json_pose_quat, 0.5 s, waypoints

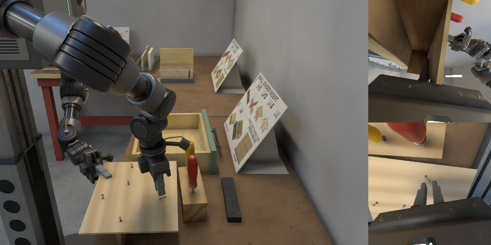R 450 -283 929, 9 4 -99, 39 -92 0, 15. L 272 -172 888, 68 -73 0, 0 0 100, 5. Base. Camera 530 -995 1469, -1 91 -42, 100 2 0
{"right": {"position": [0.450, -0.283, 0.929], "rotation": [0.010, -0.979, -0.196, -0.050], "gripper": 0.015}, "left": {"position": [0.272, -0.172, 0.888], "rotation": [0.659, 0.658, 0.258, 0.258], "gripper": 0.005}, "base": [0.000, 0.000, 0.000]}

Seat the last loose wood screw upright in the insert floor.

{"right": {"position": [0.451, -0.283, 0.915], "rotation": [0.025, -0.921, -0.384, -0.065]}, "left": {"position": [0.272, -0.173, 0.887], "rotation": [0.659, 0.654, 0.262, 0.262], "gripper": 0.000}}
